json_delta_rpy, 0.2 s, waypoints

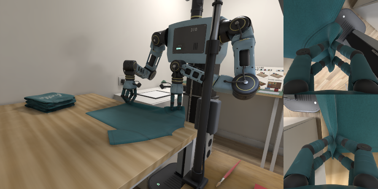R 310 -258 867, 0 0 -100, 100 7 0, 0, tips 19 -1 130, 19 16 129, -19 11 128, -19 -5 128. L 217 21 876, -1 0 -100, -81 -59 0, 0, tips 19 7 131, 19 -9 131, -19 -6 127, -19 11 128. Base. Camera 914 481 1114, -68 -71 -21, -73 69 4

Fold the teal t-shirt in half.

{"right": {"position": {"x": 0.9, "y": -0.6, "z": 1.4}, "thumb": {"thumb_x": 0.0, "thumb_y": 24.2, "thumb_z": -17.2}, "index": {"index_x": 0.0, "index_y": -38.1, "index_z": -24.4}, "middle": {"middle_x": 0.0, "middle_y": -31.7, "middle_z": -21.0}, "ring": {"ring_x": 0.0, "ring_y": 30.7, "ring_z": -23.4}}, "left": {"position": {"x": 3.9, "y": 0.5, "z": 8.7}, "rotation": {"roll": -0.4, "pitch": -0.5, "yaw": -2.0}, "thumb": {"thumb_x": -0.1, "thumb_y": -28.4, "thumb_z": -19.2}, "index": {"index_x": 0.0, "index_y": 40.0, "index_z": -31.0}, "middle": {"middle_x": 0.0, "middle_y": 29.9, "middle_z": -21.9}, "ring": {"ring_x": 0.0, "ring_y": -32.2, "ring_z": -22.8}}, "base": {"forward": 0.0, "left": 0.1, "turn_left": 0.0}}
